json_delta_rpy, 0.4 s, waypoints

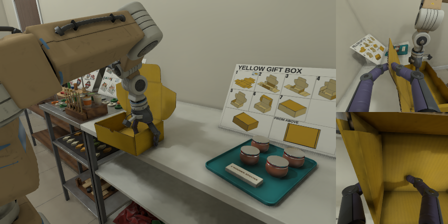R 483 -81 818, 21 5 -98, -8 100 3, 65, tips 0 -41 146, 0 41 146. L 550 81 1074, 13 -96 -26, -97 -6 -24, 0, tips 0 4 145, 0 -8 146. Base. Camera 4 -608 1178, 71 62 -33, 65 -76 -3

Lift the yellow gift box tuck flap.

{"right": {"position": {"x": -1.5, "y": -1.1, "z": -10.7}, "rotation": {"roll": -2.0, "pitch": 0.2, "yaw": -0.2}, "grip": 0.59, "thumb": {"thumb_x": 0.0, "thumb_y": 1.0, "thumb_z": -0.8}, "index": {"index_x": 0.0, "index_y": 9.0, "index_z": 2.3}}, "left": {"position": {"x": -11.0, "y": 0.5, "z": -2.4}, "rotation": {"roll": 1.2, "pitch": -18.1, "yaw": -0.1}, "thumb": {"thumb_x": 0.0, "thumb_y": -26.8, "thumb_z": -18.1}, "index": {"index_x": 0.0, "index_y": 39.6, "index_z": -29.4}}, "base": {"forward": 0.0, "left": 0.1, "turn_left": 0.0}}
